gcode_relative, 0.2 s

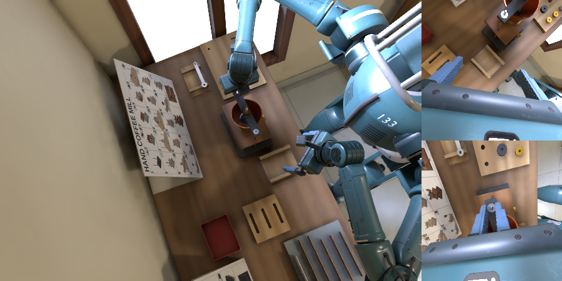R 393 -255 209, 0 -14 -99, -100 0 0, 16. L 317 17 238, 28 -41 -87, -82 -58 0, 110. Base. Camera 576 215 1241, -3 -31 -95, -93 37 -9

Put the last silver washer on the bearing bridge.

T1 G91 G1 X0.3 Y-0.4 Z-1.7 A0.0 B0.0 C0.0 S13.3
